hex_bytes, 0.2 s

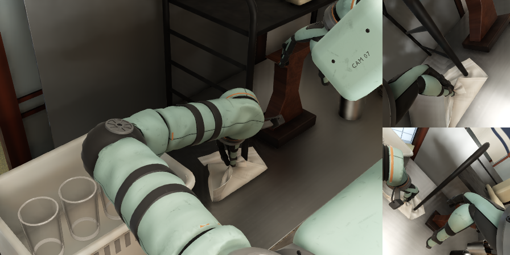R 214 492 857, 0 100 0, -67 0 74, 81, tips 13 -10 103, 18 89 104, 3 90 105. L 80 696 837, 16 99 -2, 43 -9 -90, 0, tips 12 -33 106, 18 -42 105, 4 -41 106. Camera 1604, 0 59 81, 100 1 0

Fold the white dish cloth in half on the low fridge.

800800800800800800000800800800800800800800800800800800800800800800FFF800800800800800800800800800
